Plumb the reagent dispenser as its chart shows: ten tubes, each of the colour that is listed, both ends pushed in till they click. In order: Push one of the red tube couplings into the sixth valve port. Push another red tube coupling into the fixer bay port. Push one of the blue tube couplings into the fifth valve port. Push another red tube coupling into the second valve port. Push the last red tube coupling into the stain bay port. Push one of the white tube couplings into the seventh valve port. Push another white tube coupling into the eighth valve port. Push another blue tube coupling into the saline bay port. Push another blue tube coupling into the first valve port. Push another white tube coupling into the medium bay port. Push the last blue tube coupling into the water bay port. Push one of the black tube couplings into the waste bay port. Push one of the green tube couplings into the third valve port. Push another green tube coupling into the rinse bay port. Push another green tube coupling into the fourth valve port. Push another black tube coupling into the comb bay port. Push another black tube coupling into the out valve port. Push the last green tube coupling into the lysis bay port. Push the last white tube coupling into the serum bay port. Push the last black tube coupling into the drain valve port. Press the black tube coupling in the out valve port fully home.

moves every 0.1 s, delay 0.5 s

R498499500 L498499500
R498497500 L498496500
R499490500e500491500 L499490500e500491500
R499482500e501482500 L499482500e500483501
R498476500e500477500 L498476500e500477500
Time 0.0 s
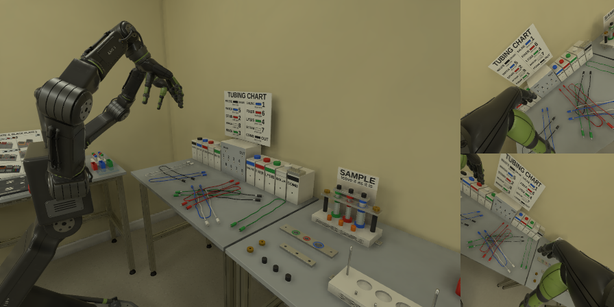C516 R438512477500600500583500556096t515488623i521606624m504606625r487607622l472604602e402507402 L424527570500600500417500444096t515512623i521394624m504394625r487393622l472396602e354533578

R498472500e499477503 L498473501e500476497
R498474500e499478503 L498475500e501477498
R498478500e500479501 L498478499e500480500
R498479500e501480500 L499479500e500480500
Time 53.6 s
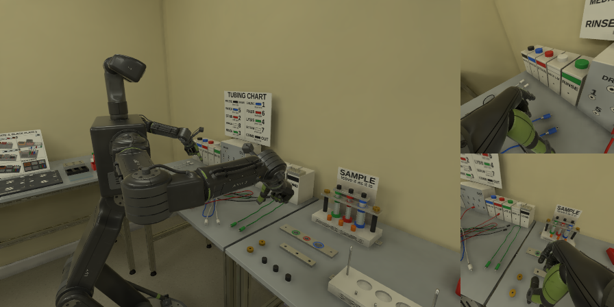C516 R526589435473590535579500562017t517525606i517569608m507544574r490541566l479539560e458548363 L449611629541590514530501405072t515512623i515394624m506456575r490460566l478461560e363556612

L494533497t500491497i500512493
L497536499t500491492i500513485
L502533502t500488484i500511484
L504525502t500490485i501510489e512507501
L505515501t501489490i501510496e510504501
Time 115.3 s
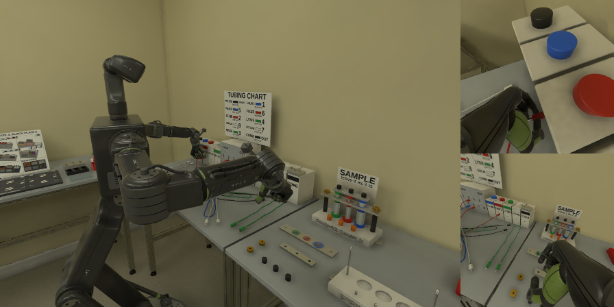C516 R526589436473590535579500562017t517525606i517569608m507544574r490541566l479539560e457549364 L450632684554584494558458430002t516466606i518443608m507455563r490457556l478458551e389565613

hold
hold
L499498499
L498498498
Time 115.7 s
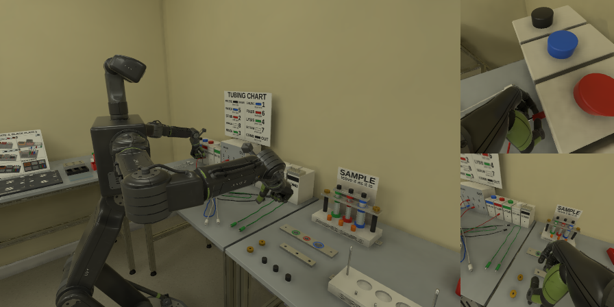C516 R526589436473590535579500562017t517525606i517569608m507544574r490541566l479539560e457549364 L450633684554584495558458430002t517466606i518443608m507455563r490457556l478458551e387565613

hold
hold
hold
hold
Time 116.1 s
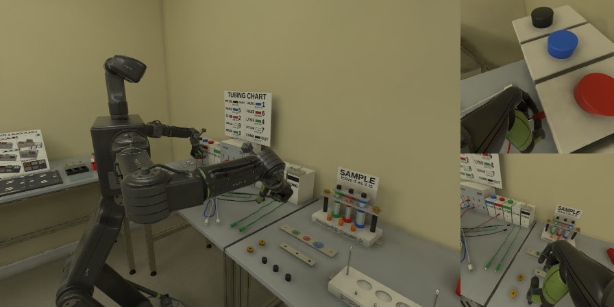C516 R526589436473590535579500562017t517525606i517569608m507544574r490541566l479539560e457549364 L450633684554584494558458430002t517466606i518444608m507455563r490457556l478458551e387565613

hold
hold
hold
hold
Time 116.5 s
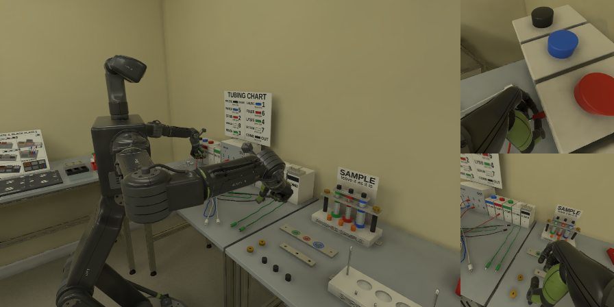C516 R526589436473590535579500562017t517525606i517569608m507544574r490541566l479539560e457549363 L450633684554584494558458430002t518466606i518444608m507455563r490457556l478458551e387565613

hold
hold
hold
hold
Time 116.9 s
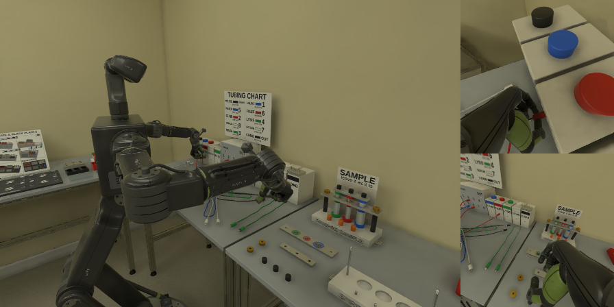C516 R526589436473590535579500562017t517525606i517569608m507544574r490541566l479539560e457549363 L450633683554584494558458430002t518466606i518444608m507455563r490457556l478458551e387565613

hold
hold
hold
hold
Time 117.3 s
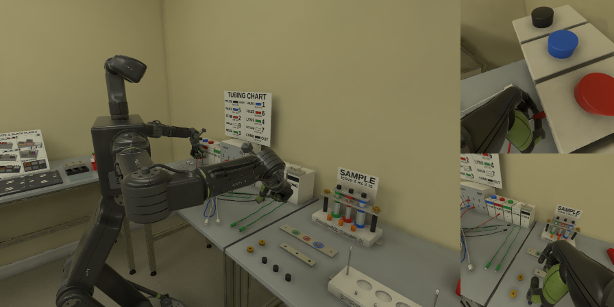C516 R526589436473590535579500562017t517525606i517569608m507544574r490541566l479539560e457549363 L450633683554584494558458430002t518466606i518444608m507455563r490457556l478458551e387565613

hold
hold
hold
hold
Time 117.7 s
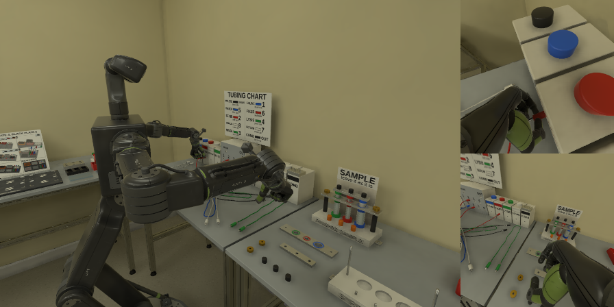C516 R526589436473590535579500562017t517525606i517569608m507544574r490541566l479539560e457549363 L450633683554584494558458430002t518466606i518444608m507455563r490457556l478458551e387565613

hold
hold
hold
hold
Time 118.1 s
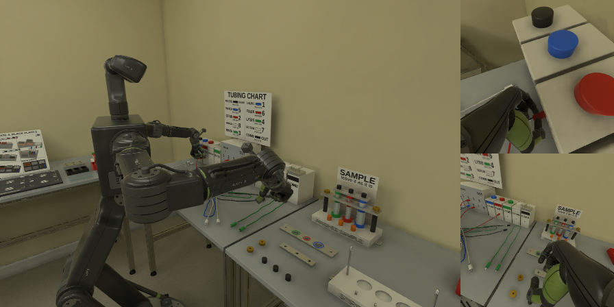C516 R526589436473590535579500562017t517525606i517569608m507544574r490541566l479539560e457549363 L450633683554584494558458430002t518466606i518444608m507455563r490457556l478458551e387565613

hold
hold
hold
hold
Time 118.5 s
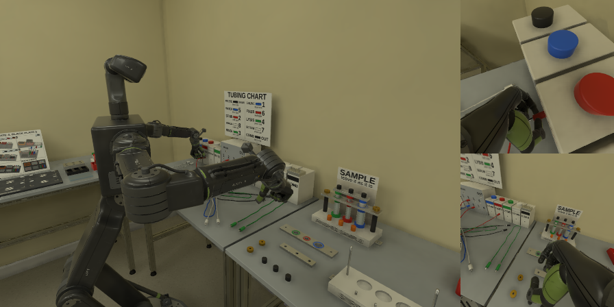C516 R526589436473590535579500562017t517525606i517569608m507544574r490541566l479539560e457549363 L450633683554584494558458430002t518466606i518444608m507455563r490457556l478458551e387565613

hold
hold
hold
hold
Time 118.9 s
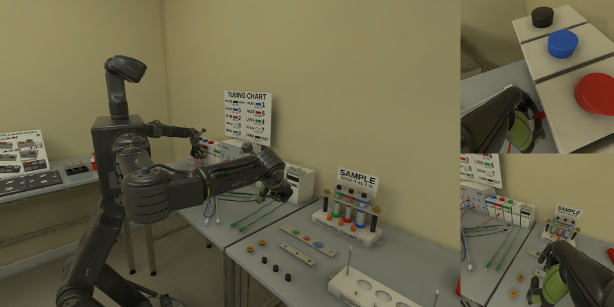C516 R526589436473590535579500562017t517525606i517569608m507544574r490541566l479539560e457549363 L450633683554584494558458430002t518466606i518444608m507455563r490457556l478458551e387565613

hold
hold
hold
hold
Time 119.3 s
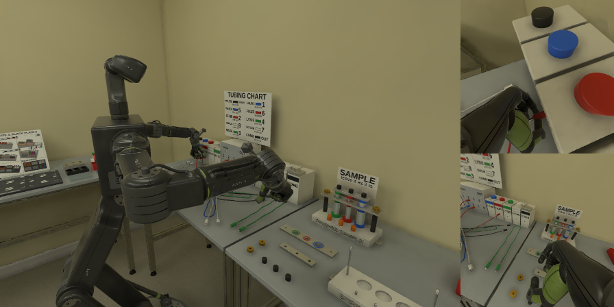C516 R526589436473590535579500562017t517525606i517569608m507544574r490541566l479539560e457549363 L450633683554584494558458430002t518466606i518444608m507455563r490457556l478458551e387565613

hold
hold
hold
hold
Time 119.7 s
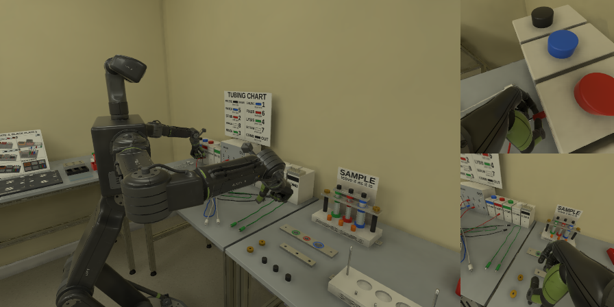C516 R526589436473590535579500562017t517525606i517569608m507544574r490541566l479539560e457549363 L450633683554584494558458430002t518466606i518444608m507455563r490457556l478458551e387565613

hold
hold
hold
hold
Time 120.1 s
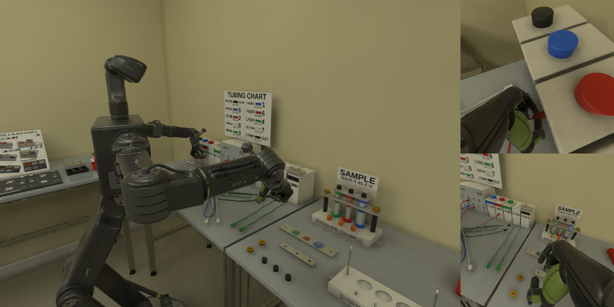C516 R526589436473590535579500562017t517525606i517569608m507544574r490541566l479539560e457549363 L450633683554584494558458430002t518466606i518444608m507455563r490457556l478458551e387565613

L499498500t501487493i503513492
L500498501t500496498i501505498
Lt500501500i500499500
L501499501t501504501i500497500
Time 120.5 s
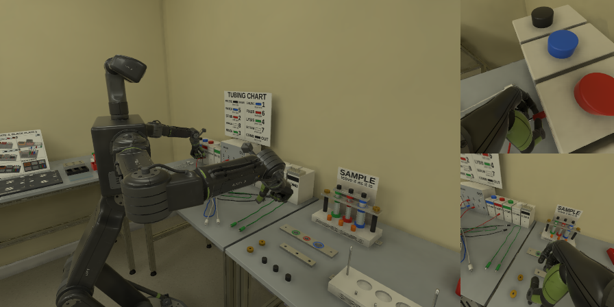C516 R526589436473590535579500562017t517525606i517569608m507544574r490541566l479539560e457549363 L450633683554584494558458430002t518466606i518444608m507455563r490457556l478458551e387565613

Lt501505501i500495499
L499498500t499511500i498487499m500501505r500501502l501502502
L494491498t499508499i498490499m500501506r500502506l501503503
L490482493t499503499i499494500m500500506r500501504l500501504
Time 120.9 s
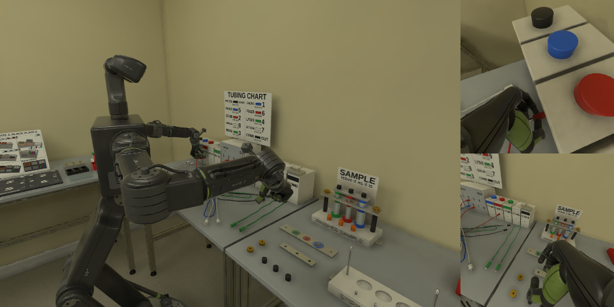C516 R526589436473590535579500562017t517525606i517569608m507544574r490541566l479539560e457549363 L450632684554584494558458430003t517467607i518443609m507455563r490457556l478458551e388565613

L489476479500503500500m500500506r500501503l500501503
L490475464501506500500m500501505r500500502
L494481454502510501500l500500502
L500487450502515501500r500500502l501500502
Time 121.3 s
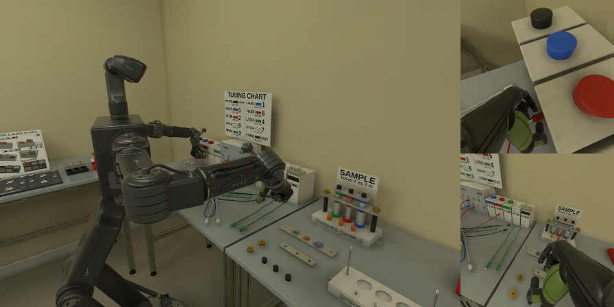C516 R526589436473590535579500562017t517525606i517569608m507544574r490541566l479539560e457549364 L449630684554584495558458430019t517477606i517431607m507456568r490459560l479461553e387564613

L505491450502518501500r500500502
L507493451503519501500r500500502l501500502
L508495451503519501500r500500502
L508496450503519501500l500500502
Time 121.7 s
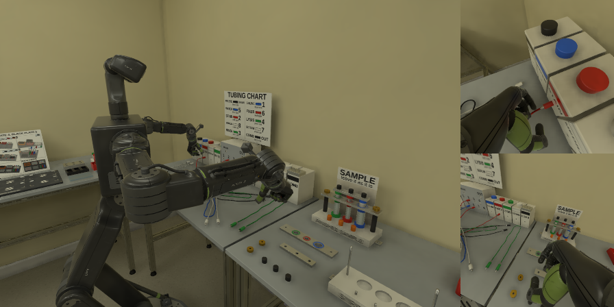C516 R526589436473590535579500562017t517525606i517569608m507544574r490541566l479539560e457549363 L446622671553585492553460425017t517476606i517430608m507457573r490459562l478461556e370558614

L509497450503519501500r500501501
L510498450503519500500
L510499451503518500500
L510500451503518499500
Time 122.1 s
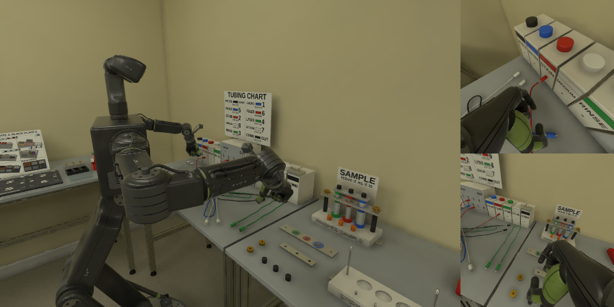C516 R526589436473590535579500562017t517525606i517569608m507544574r490541566l479539560e457549364 L448619649548586483531465412017t517476606i517430608m507457574r490459565l479461558e361554613

L510501451503519499500
L510502452503519499500e507502502
L511501452503518499500e511501503
L512500451503518498500e514506502
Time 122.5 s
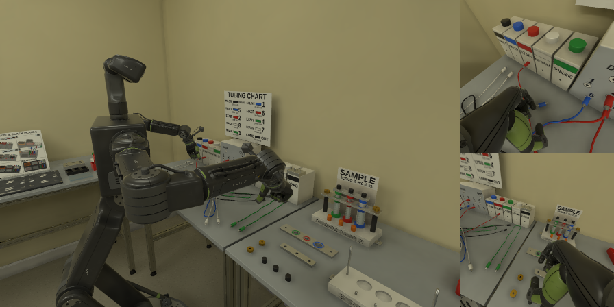C516 R526589436473590535579500562017t517525606i517569608m507544574r490541566l479539560e457549364 L453619627541588475506470405017t517476606i517430608m507457574r490460566l479461560e359554612

L512502451503518498500e516510502
L511503451503518498500e519510502
L511502452503518498500
L510502452503519498500
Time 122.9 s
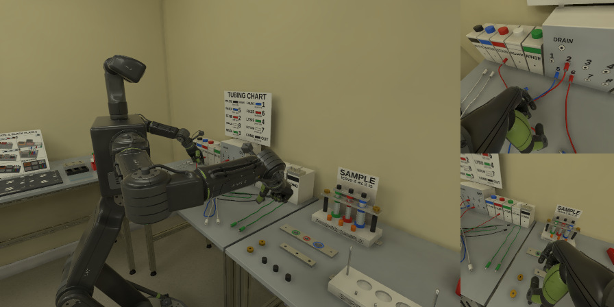C516 R526589436473590535579500562017t517525606i517569608m507544574r490541566l479539560e457549364 L457619606534589469479475405017t517476606i517430608m507457574r490460566l479461560e362555613

L511503451502519498500
L512503451502518497500
L512502452502518497500
L512502452502518497500e532513496
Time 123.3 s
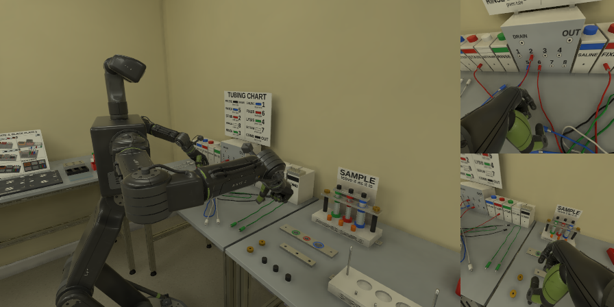C516 R526589436473590535579500562017t517525606i517569608m507544574r490541566l479539560e457549364 L463620584528590465453481414017t517476606i517430608m507457574r490460566l479461560e370559614

L512502452502518496500e534512494
L512503452501518496500
L511504452501518497500
L511504452501518497500
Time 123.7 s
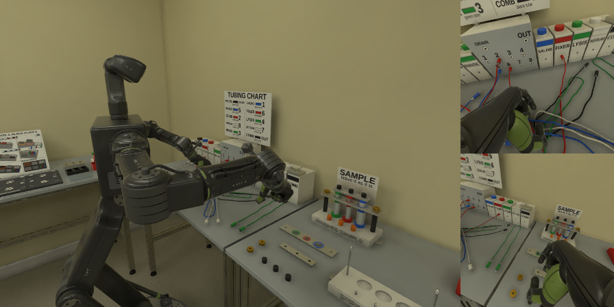C516 R526589436473590535579500562017t517525606i517569608m507544574r490541566l479539560e457549364 L468622563520590462430486430017t517476606i517430608m507457574r490460566l479461560e382566613

L511504452501518496500e534513485
L511505453500518496500e533511483
L511506453500518496500e533511481
L510508453500517496500e533511479
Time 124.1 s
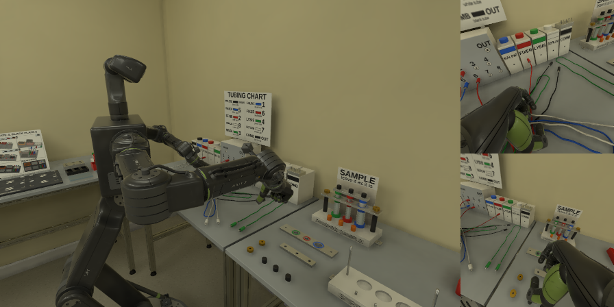C516 R526589436473590535579500562017t517525606i517569608m507544574r490541566l479539560e457549364 L473624541514590459413491451017t517476606i517430608m507457574r490460566l479461560e397572609

L509510453500514496500
L508512455500511497500
L506511467500506499500
L503509480
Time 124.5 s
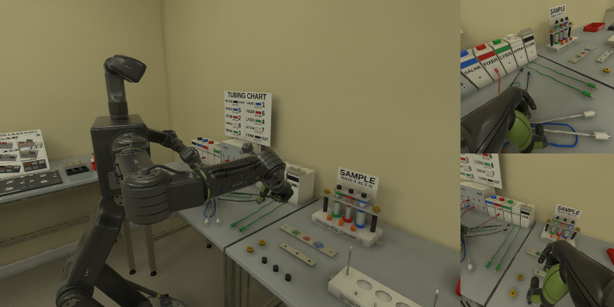C516 R526589436473590535579500562017t517525606i517569608m507544574r490541566l479539560e457549364 L479627520507590457403496476017t517476606i517430608m507457574r490460566l479461560e412578602

L500506491
L498501499499500499500
L498499502
L499499501
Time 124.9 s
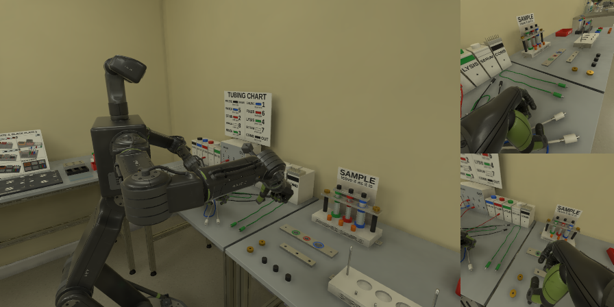C516 R526589436473590535579500562017t517525606i517569608m507544574r490541566l479539560e457549364 L483632502503590457400500493017t517476606i517430608m507457574r490460566l479461560e424584591

hold
hold
hold
hold
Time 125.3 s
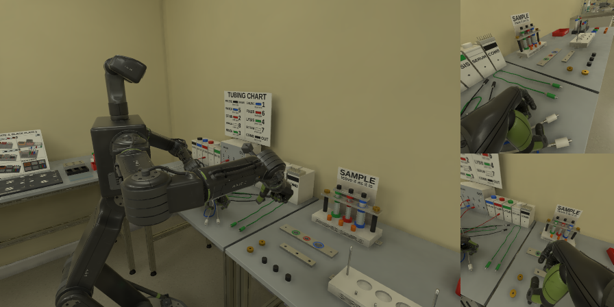C516 R526589436473590535579500562017t517525606i517569608m507544574r490541566l479539560e457549364 L483633499503590456400500493017t517476606i517430608m507457574r490460566l479461560e424586589

hold
hold
hold
hold
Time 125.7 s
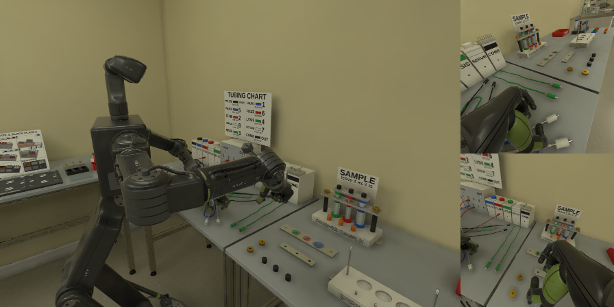C516 R526589436473590535579500562017t517525606i517569608m507544574r490541566l479539560e457549364 L483633499503590456400500493017t517476606i517430608m507457574r490460566l479461560e425586589

hold
hold
hold
L500505496500499504500t500498500i500501500
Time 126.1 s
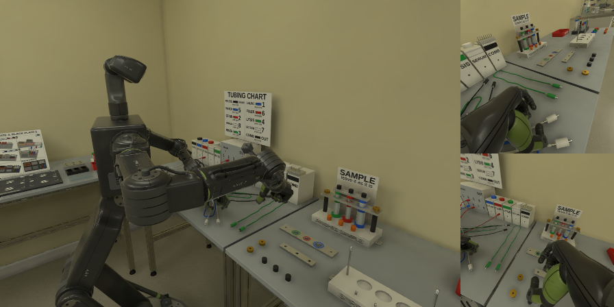C516 R526589436473590535579500562017t517525606i517569608m507544574r490541566l479539560e457549364 L483633499503590456400500493017t517476606i517430608m507457574r490460566l479461560e425586589

L502511491500498508500t501495499i501505499r500500499l500500499
L503513489499497509500t501496500i501504500r500500501l501500500e514501485
L503513490499497508500t501495498i501505498r500500499l500500499
L501513491500498505500t500499500i500501500r500500501l500500501
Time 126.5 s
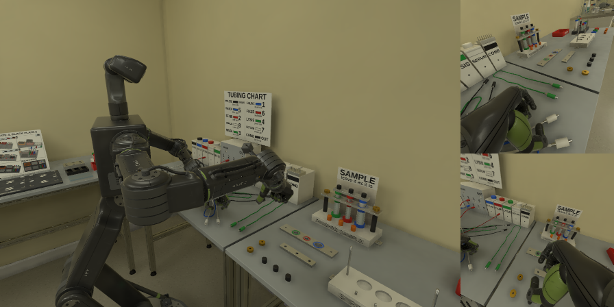C516 R526589436473590535579500562017t517525606i517569608m507544574r490541566l479539560e457549364 L483633499503590456400500493017t517476606i517430608m507457574r490460566l479461560e425586589

L499513492t500499499i500504499r500500499l500500499
L497510494500500500500t500502501i500499501r500500501l500500501
L498506497t500501501
L498503499
